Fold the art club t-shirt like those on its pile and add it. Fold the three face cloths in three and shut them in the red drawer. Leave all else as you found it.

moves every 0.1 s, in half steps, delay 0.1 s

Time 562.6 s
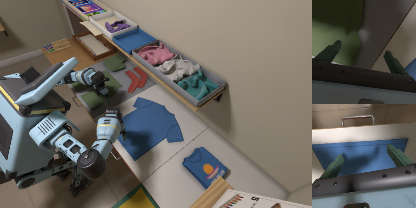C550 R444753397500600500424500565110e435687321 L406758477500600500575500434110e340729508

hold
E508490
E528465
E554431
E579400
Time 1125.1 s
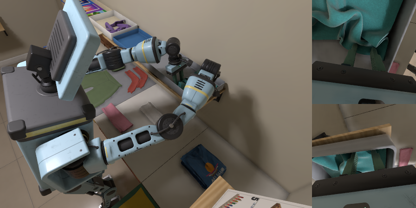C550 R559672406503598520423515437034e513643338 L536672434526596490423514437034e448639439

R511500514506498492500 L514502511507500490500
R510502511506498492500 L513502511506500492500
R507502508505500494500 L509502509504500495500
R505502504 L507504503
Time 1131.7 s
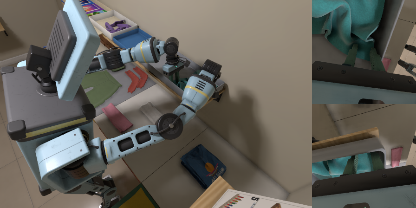C550 R554673402492599512423502437032e513643339 L529672431516597483423502437032e447642443

R503506504500500500490 L505504503500500500495
R505504504 L505506503
R505504503499500502493 L505504504500500500495
R507506503 L506504505
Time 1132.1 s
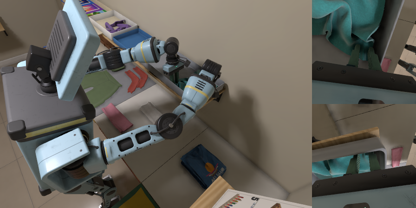C550 R555673402493599512423502437022e512643339 L530672431517597482422502437021e447642443

R505506504498500499495 L506506505500500500494
R505504504 L505506503
R505506504500500500497 L505504503502498501497
R505506504 L506504505
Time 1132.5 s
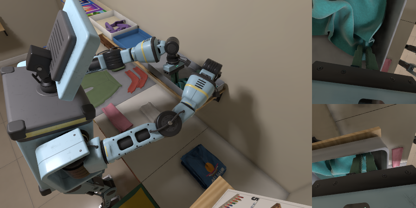C550 R555673402493599511423502437010e511642341 L530672432517597482422502437010e447641441

R505506503 L506506505500500500500
R506506505 L506506505
hold
hold
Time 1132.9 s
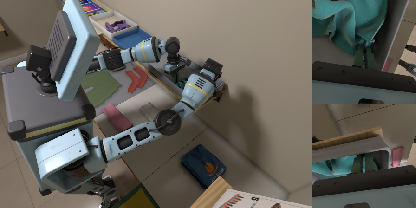C550 R556673403492599512423502437007e511641343 L531672432517597482422502437006e448639439

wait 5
L504506502
hold
hold
R502502501 L504504502
R502500501502500501500 L502502501
R504496502503500499500 L502498501501500498500
R502490501503500499500 L501492503504500497500
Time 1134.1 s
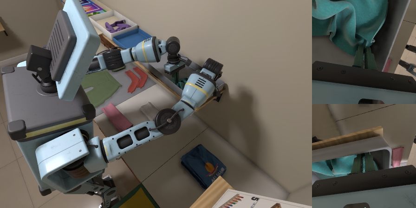C550 R556673403492599512423502437006e511641342 L531672433517597482422502437006e448639439

R500482500503498499500 L498484504
R498480499505498498495 L496480505502500496500
R497478501506500496500 L496476505503500495500
R497474501508500497500 L496474505503500493500
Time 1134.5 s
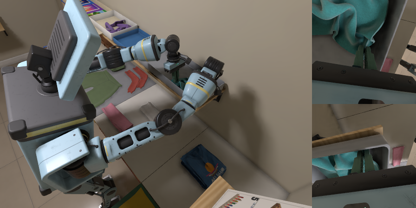C550 R556669403494599515423504436004e511640341 L531669433519597484422505437005e447639441

R497466501509500495500 L493468505503500493500
R497466501509500495500 L489468510502500492500
R496462500511500496500 L488462512503500490500
R492460498511498496500 L485462513503500488500
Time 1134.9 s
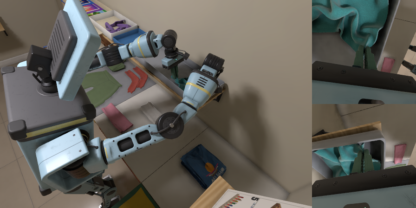C550 R556662403497598521423511437004e513639337 L529662435524596487423511437005e445639447

R493458497509498495500 L483458512504500491500
R495458497509500495500 L482458514504500491500
R492456498512500494500 L483456512504502491500
R490458497512498494500 L484460510503502490500
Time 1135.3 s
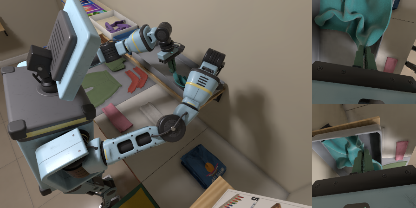C550 R554653403500596528424518438004e514637334 L526653437532594490424519438005e441638454

R488458497512498494500 L482458509505500489500
R485458499512498494500 L479456507505500489500
R485454499512498494500 L476454504505502489500
R483452498510498494500 L476454504505502489500
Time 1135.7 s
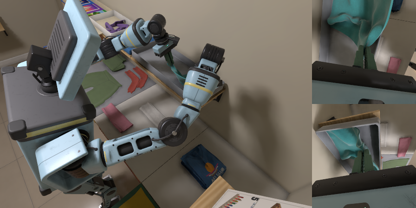C550 R552643402504593536426527439004e515636329 L522644439539592493426527439005e438636459

R481452498510498494500e503484479 L475452506504500491500e480480519
R480452495512498494500 L473450505504500491500e479478521
R481456493512500494500 L474456503504502491495
R483460494509500495500 L477462502504502491500
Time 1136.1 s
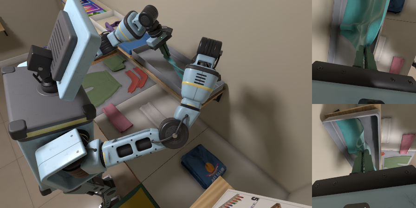C550 R548633402507590543428535440004e515632326 L516633440546589496428535441005e434632464

R487472496506498496500 L482472500
R490480497505498498500e499490488 L488478501502500496500e487484509
R496488500 L495488502
L497496501501500498500
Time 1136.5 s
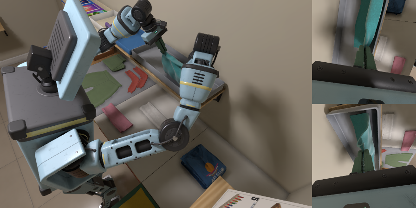C550 R544626401510587548429540442004e515630323 L512626441550586498429540442004e431629466

hold
R502502501
R500500500501500498500
hold
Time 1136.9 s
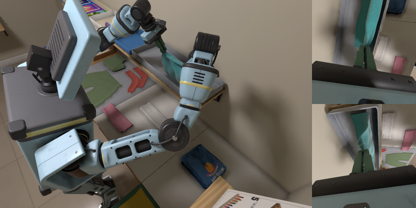C550 R544625401509587548429540442004e515630323 L512626441551586498429540442004e431629467

hold
hold
hold
hold
R495484496501500498500 L494482495502500496500
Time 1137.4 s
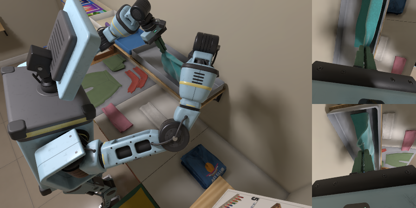C550 R544625401510587549430541442004e515630323 L512626441551586498429540442004e431629467

R489464490503500495500 L486462491504500495500e488470501
R484452488505500494500e494472484 L482450491505500494500e482454500
R483452485505502494500e493466477 L482448491505500494500e486460498
R483446485506502492500e492466480 L483444489505500494500e490464493
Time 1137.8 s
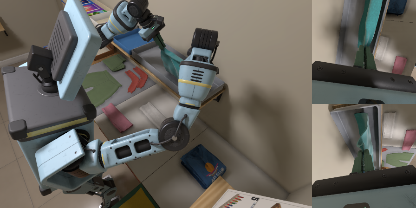C550 R542619399512586550431543442004e514627321 L509619439553585500430544443004e429623467

R485450486505500494500e492474489 L484450488505500494500e486462493
R487452489505498494500 L486450489505500494500e481456493
R488460492505500494500 L486456491505500494500e483466494
R494482495 L494478495e496484494
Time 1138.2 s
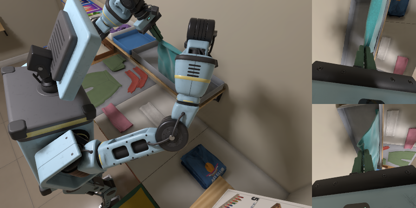C550 R539608396517583554433549445004e512620318 L506607437557582503432549445004e426614465

L499488497e497492496
hold
hold
hold
